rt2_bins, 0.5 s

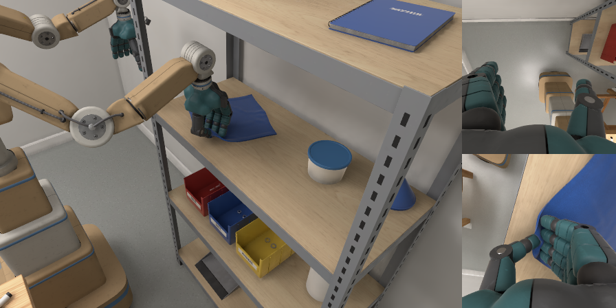R 605 -436 1058, 11 4 -99, 92 38 12, 0, tips 0 -11 175, 43 14 181, 14 14 181, -14 14 181, -43 14 181. L 653 241 1045, 0 0 -100, 0 -100 0, 156, tips 0 97 180, 43 -93 183, 14 -93 183, -14 -93 183, -43 -93 183. Camera 112 -1184 1718, 47 60 -65, 79 -61 0

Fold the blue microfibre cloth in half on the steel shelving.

0 138 131 139 126 133 128 255 128 129 128 128 127 129 128 127 129 128 127 129 128 127 129 127 128 128 128 128 128 0 128 128 128 128 128 128 128 128 128 128 128 128 128 128 128
